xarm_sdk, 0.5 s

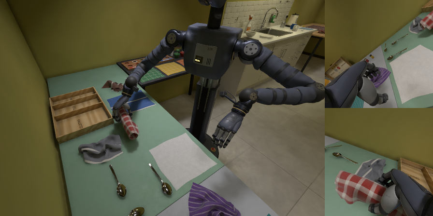R 558 -275 104, 16 34 -93, 91 -43 1, 52, tips 15 3 124, 21 71 126, 4 70 124, -13 68 122, -27 68 109. L 482 251 188, 17 0 -99, -95 27 -16, 60, tips 15 -10 124, 21 -84 126, 4 -84 125, -12 -84 121, -27 -87 109. Base. Camera 1030 285 732, -67 -42 -61, -54 84 2
right.set_servo_cartesian([557.7, -274.7, 103.8, 179.7, -22.1, 64.9])
right.set_gripper_position(464)
right.move_thumb(15.4, 3.4, 124.1)
right.move_index(21.1, 71.3, 126.5)
right.move_middle(3.7, 70.4, 124.4)
right.move_ring(-12.7, 67.8, 122.3)
right.move_little(-27.3, 68.4, 109.0)
left.set_servo_cartesian([481.6, 251.1, 187.6, -170.5, 2.5, -105.4])
left.set_gripper_position(529)
left.move_thumb(15.1, -9.6, 124.5)
left.move_index(21.0, -84.2, 125.7)
left.move_middle(4.2, -84.5, 125.4)
left.move_ring(-12.4, -84.4, 121.3)
left.move_little(-27.5, -86.9, 109.1)
base.move(0.0, 0.0, 0.0)

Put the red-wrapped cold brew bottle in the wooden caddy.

right.set_servo_cartesian([554.6, -323.8, 123.9, 179.8, -21.7, 51.6])
right.set_gripper_position(331)
right.move_thumb(16.0, 24.2, 123.2)
right.move_index(20.8, 58.0, 123.0)
right.move_middle(3.8, 67.9, 123.6)
right.move_ring(-12.3, 64.6, 121.6)
right.move_little(-27.1, 67.7, 108.9)
left.set_servo_cartesian([481.4, 251.1, 187.7, -170.5, 2.5, -105.4])
left.set_gripper_position(531)
left.move_thumb(15.2, -9.5, 124.5)
left.move_index(21.0, -84.4, 125.7)
left.move_middle(4.3, -84.8, 125.3)
left.move_ring(-12.4, -84.4, 121.2)
left.move_little(-27.8, -87.3, 109.0)
